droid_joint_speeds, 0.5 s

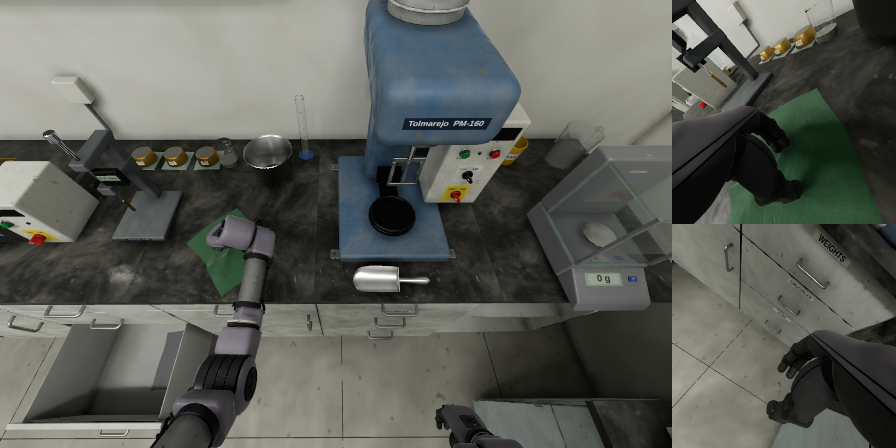R joints -46 0 132 0 -74 0, 132 -269 757, -43 0 -90, 90 0 -43, 41, tips 15 19 124, 23 75 125, 5 75 125, -11 40 66, -27 38 59. L joints 31 -4 61 -36 -74 64, 623 322 835, 1 0 -100, -54 -84 0, 49, tips 15 -15 124, 23 -79 126, 5 -79 125, -11 -40 66, -27 -38 59. Torso joints 470. Base. Head 0 57. Camera 230 0 1570, 54 0 -84, 0 -100 0

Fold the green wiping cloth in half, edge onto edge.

[0.00, 0.00, 0.00, 0.00, 0.00, 0.00, 0.57, 0.000, 0.000, 0.000, 0.000, 0.000, 0.000, 0.000, 0.000, 0.000, 0.000, 0.000, 0.000, 0.000, 0.000, 0.000, -0.10, -0.04, 0.19, 0.16, 0.18, -0.53, 0.49, 0.000, 0.000, 0.000, 0.000, 0.000, 0.000, 0.000, 0.000, 0.000, 0.000, 0.000, 0.000, 0.000, 0.000, 0.000, 0.000, 0.000, 0.000, 0.000, 0.00, 0.00]
